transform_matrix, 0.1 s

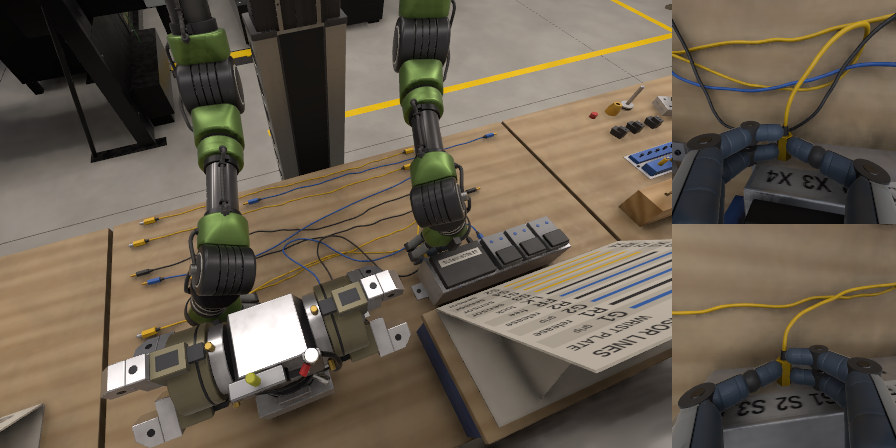R 500 -332 36, -7 14 -99, -8 99 15, 4, tips 0 -10 127, 12 10 131, -12 12 132. L 506 97 37, -6 -14 -99, 7 99 -15, 4, tips 0 11 128, 12 -9 131, -12 -12 133. Base. Camera 756 -206 691, -52 18 -84, 35 94 -1
right matrix: -0.994 -0.076 -0.072 0.500 -0.086 0.986 0.145 -0.332 0.060 0.150 -0.987 0.036; gripper: 0.004; thumb: 0.000 -0.010 0.127; index: 0.012 0.010 0.131; middle: -0.012 0.012 0.132
left matrix: -0.996 0.066 -0.058 0.506 0.074 0.987 -0.142 0.097 0.048 -0.146 -0.988 0.037; gripper: 0.004; thumb: 0.000 0.011 0.128; index: 0.012 -0.009 0.131; middle: -0.012 -0.012 0.133
base: 0.000 0.000 0.000

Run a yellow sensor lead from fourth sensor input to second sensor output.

right matrix: -0.994 -0.079 -0.072 0.501 -0.089 0.986 0.145 -0.332 0.060 0.150 -0.987 0.036; gripper: 0.010; thumb: 0.000 -0.014 0.127; index: 0.012 0.014 0.131; middle: -0.012 0.016 0.132
left matrix: -0.996 0.068 -0.057 0.506 0.075 0.987 -0.143 0.097 0.047 -0.147 -0.988 0.038; gripper: 0.010; thumb: 0.000 0.015 0.128; index: 0.012 -0.013 0.131; middle: -0.012 -0.016 0.133
